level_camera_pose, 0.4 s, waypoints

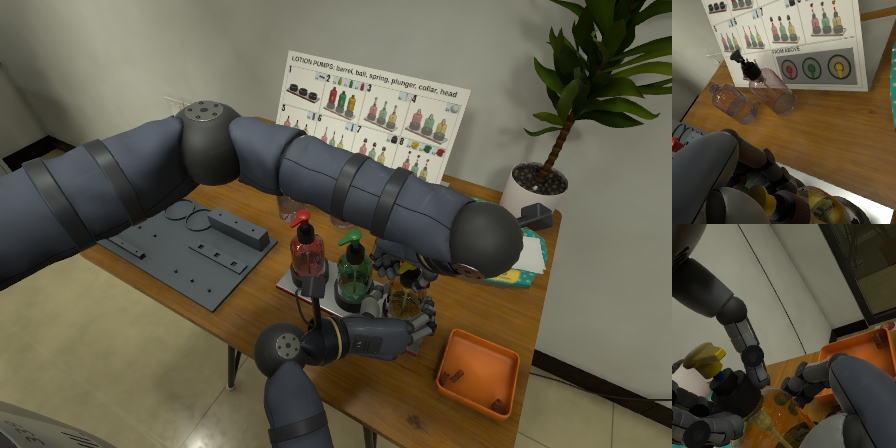R 106 521 332, 46 34 82, 87 0 -49, 53, tips 15 12 124, 24 80 125, 6 81 125, -10 43 56, -22 42 50. L 108 464 336, 0 100 0, 39 0 -92, 22, tips 15 -28 124, 21 -65 126, 4 -64 125, -12 -59 122, -28 -61 109. Base. Camera 604, -1 72 69, 100 1 0
R526630333546534582587500451053t500500500i500500500m500500500r500500500l500500500 L527616334500600500539500408022t500500500i500500500m500500500r500500500l500500500 B500500500

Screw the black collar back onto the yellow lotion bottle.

R526630333546534582587500451039t502536491i498481497m499481495l501499501 L527616334500600499462500408006t502475491i500516494m501507497
